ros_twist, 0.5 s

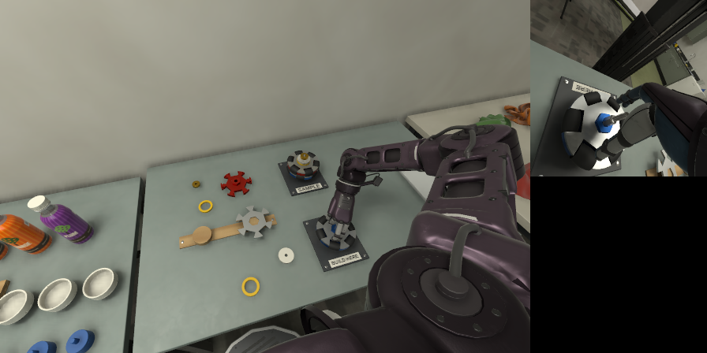R 283 -391 79, 6 6 -100, -70 72 0, 76, tips 13 -4 105, 20 83 106, 6 85 105, -8 35 48, -18 34 44. Base. Head -31 50. Camera 116 -43 690, 55 -33 -77, -51 -86 0

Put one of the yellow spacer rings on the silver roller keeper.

twist: {linear: {x: 0.002, y: 0.001, z: 0.006}, angular: {x: 0.00, y: 0.00, z: -0.03}}
gripper: {position: 0.077}
thumb: {thumb_x: 0.000, thumb_y: 0.005, thumb_z: -0.001}
index: {index_x: 0.000, index_y: -0.006, index_z: 0.000}
middle: {middle_x: 0.000, middle_y: -0.011, middle_z: 0.000}
ring: {ring_x: 0.000, ring_y: 0.001, ring_z: 0.009}
little: {little_x: 0.002, little_y: -0.001, little_z: 0.007}
cmd_vel: {linear: {x: 0.000, y: 0.000}, angular: {z: 0.000}}
head: {pan: 0.00, tilt: 0.00}
